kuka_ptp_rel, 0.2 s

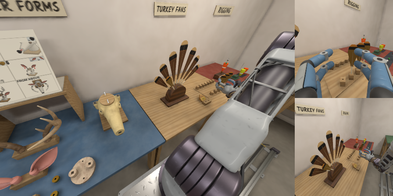R joints 82 55 100 133 73 -74, 550 -714 179, 79 -61 1, -61 -79 3, 53, tips 19 -35 146, 18 34 146, -18 35 146, -18 -35 146. Torso joints 430. Base. Camera 276 147 590, 65 -38 -65, -51 -86 0

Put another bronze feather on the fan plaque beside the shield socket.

PTP_REL {A1 -0.31, A2 2.72, A3 -6.34, A4 0.86, A5 -3.83, A6 3.79}
GRIP(53.4)
